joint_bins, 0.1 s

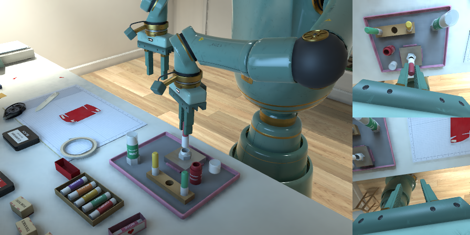R joints 101 29 -102 114 -122 95 -149, 419 -90 912, 1 1 -100, 42 -91 0, 48. L joints 86 38 -94 112 106 -99 106, 435 141 854, 0 0 -100, 0 -100 0, 15. Torso joints 292. Camera 765 790 1297, -37 -79 -50, -91 42 1

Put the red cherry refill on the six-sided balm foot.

128 128 128 128 128 128 128 110 128 128 128 128 128 128 128 29 128
